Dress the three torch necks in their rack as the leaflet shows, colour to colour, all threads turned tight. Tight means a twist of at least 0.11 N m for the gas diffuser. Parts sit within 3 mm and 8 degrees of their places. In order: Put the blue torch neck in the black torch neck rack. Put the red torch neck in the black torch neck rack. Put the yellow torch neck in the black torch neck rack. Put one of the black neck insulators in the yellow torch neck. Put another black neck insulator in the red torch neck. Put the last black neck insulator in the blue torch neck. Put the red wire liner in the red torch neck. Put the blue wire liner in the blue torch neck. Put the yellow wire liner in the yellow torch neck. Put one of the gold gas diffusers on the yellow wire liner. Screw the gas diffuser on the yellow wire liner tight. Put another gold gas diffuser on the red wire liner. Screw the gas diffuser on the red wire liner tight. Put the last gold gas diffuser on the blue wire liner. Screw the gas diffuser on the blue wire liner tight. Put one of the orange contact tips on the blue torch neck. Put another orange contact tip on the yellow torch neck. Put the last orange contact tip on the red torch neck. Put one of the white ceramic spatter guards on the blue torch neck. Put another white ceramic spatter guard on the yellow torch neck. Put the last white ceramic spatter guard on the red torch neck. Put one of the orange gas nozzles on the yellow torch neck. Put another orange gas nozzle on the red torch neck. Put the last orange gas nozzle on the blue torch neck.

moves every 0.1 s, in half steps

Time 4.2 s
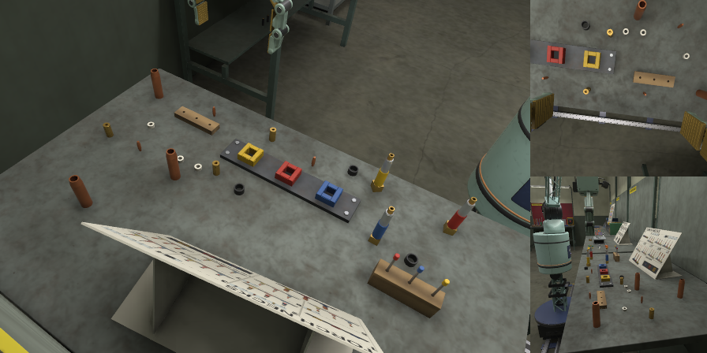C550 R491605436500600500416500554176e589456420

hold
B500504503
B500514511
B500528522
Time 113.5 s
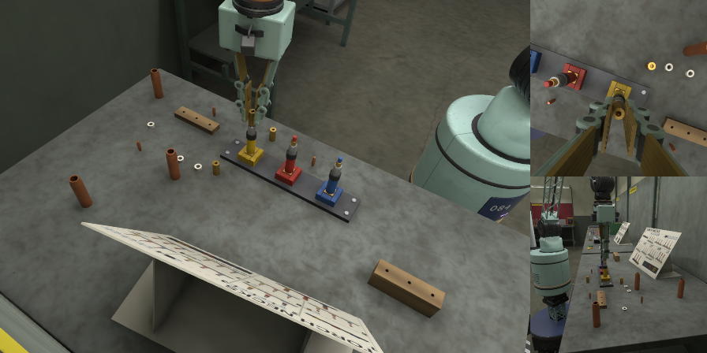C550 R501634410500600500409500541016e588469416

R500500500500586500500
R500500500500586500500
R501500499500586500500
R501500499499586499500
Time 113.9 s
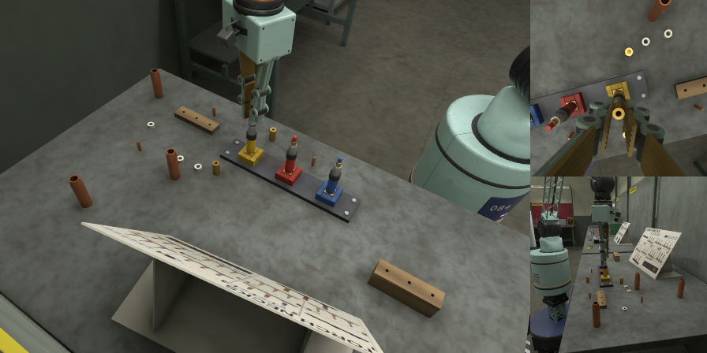C550 R501634410499600500449499586016e588469416

R501500499499586499500
R500500500499586499500
R500500500499588499500
R500500500499588499500
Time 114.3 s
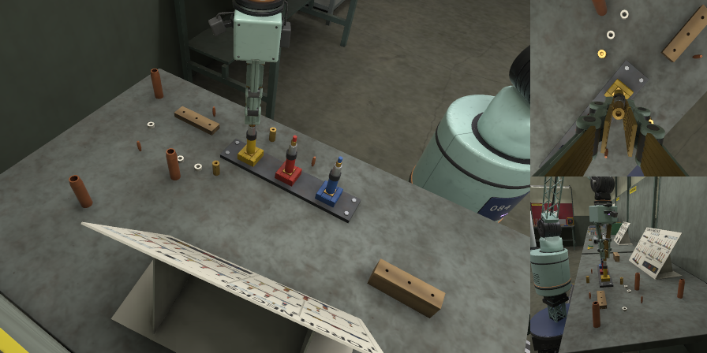C550 R501634410500600500509500600016e588469416

R500500500499586499500
R500502500500586500500
R500502500500586500500
R500502500500586500500
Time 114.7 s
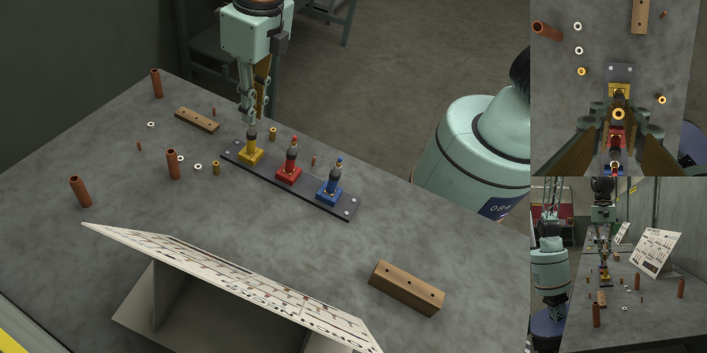C550 R501634410500600500565500576016e588469416

R500502500500586500500
R500502500500586500500
R500502500500586500500
R500502500499588499500
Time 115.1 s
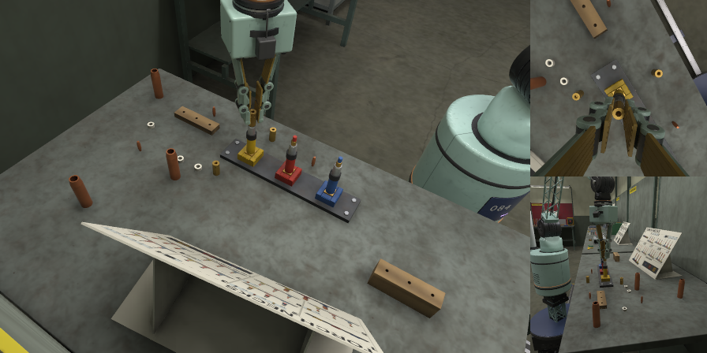C550 R501635410500600500597500524016e588469416

R500502500499588499500
R500502500500586500500
R500502500500586500500
R500502500500586500500
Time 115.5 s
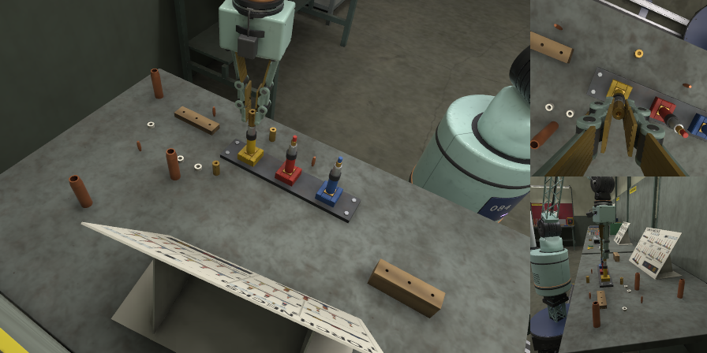C550 R502635410500600500593500462016e588469416

R499502499500586500500
R499502499500586500500
R499502499500586500500
R500502500500586500500
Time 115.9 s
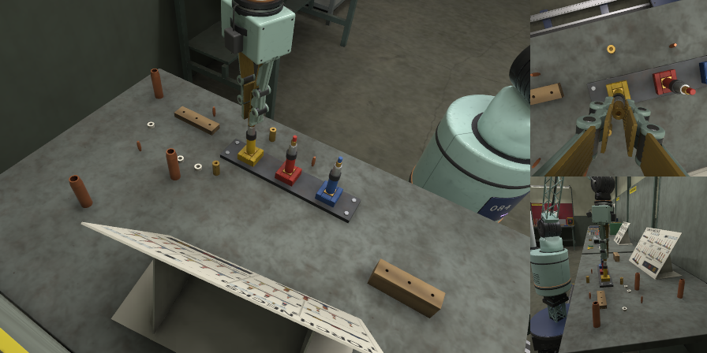C550 R502635410500600500553500415016e587469416

R500502500500580500500
R500502500500552500500
hold
hold
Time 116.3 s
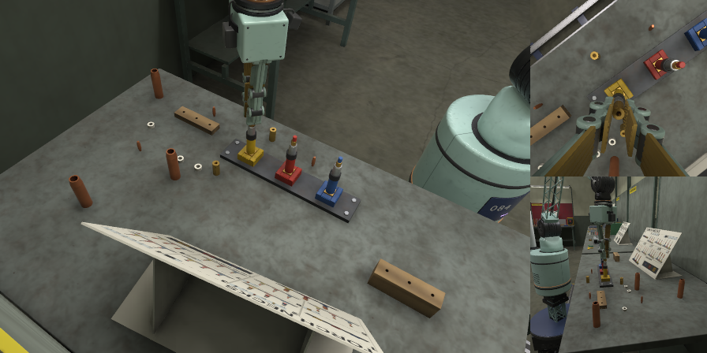C550 R502635410500600500525500403016e588469416

hold
R500502500500500500515
R500502500500500500511
hold
hold
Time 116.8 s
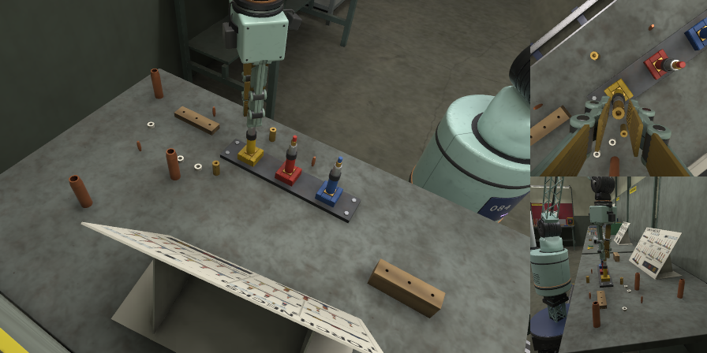C550 R502635410500600500524500403027e587469416

hold
hold
R500500500500482500500
R500498500500450500500
R500498500500424500500
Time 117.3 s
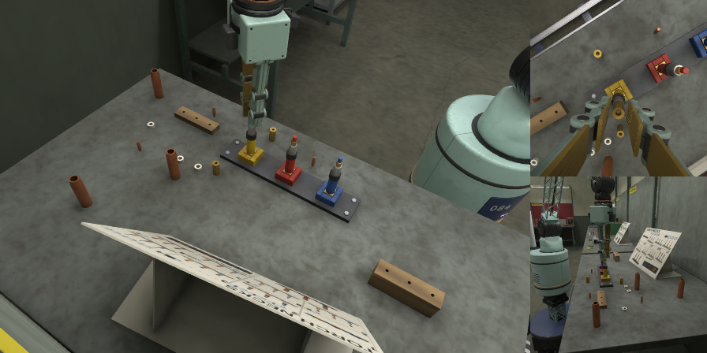C550 R502635410500600500539500408027e587469416

R500500500500414500500
R500500500500414500500
R501500501500416500500
R501498501500416500500
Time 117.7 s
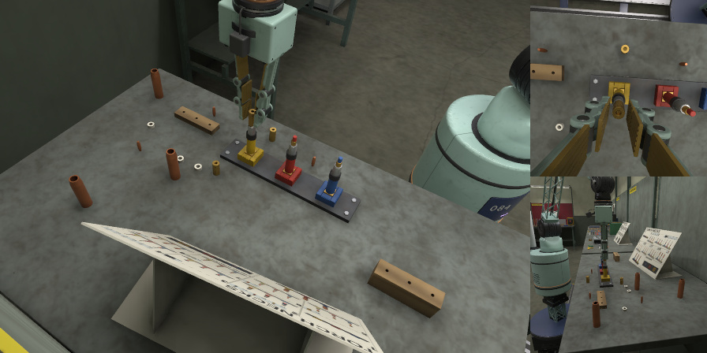C550 R502635410500600500581500441027e588469416

R500500500500416500500
R499500499500416500500
R499500499500416500500
R500498500500416500500
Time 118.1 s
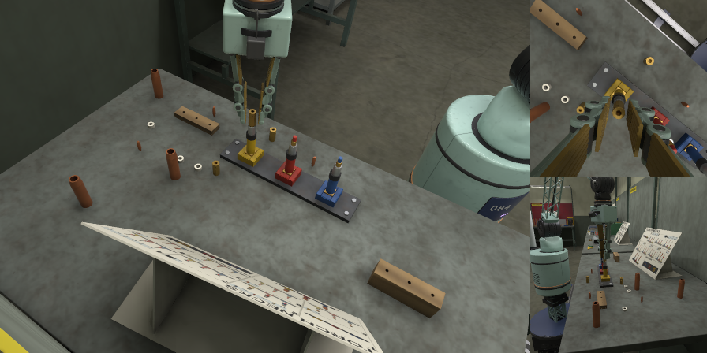C550 R501635410500600500600500505027e588469416

R500498500500416500500
R500500500500416500500
R500502500500416500500
R500502500500416500500
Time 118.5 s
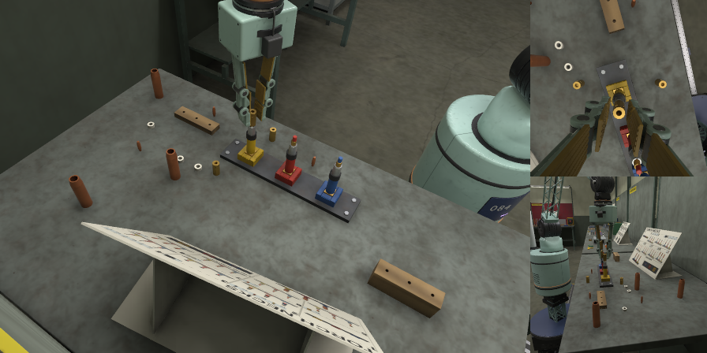C550 R501634410500600500579500561027e588469416

R500500500500416500500
R500500500500416500500
R500500500500416500500
R500500500500416500500
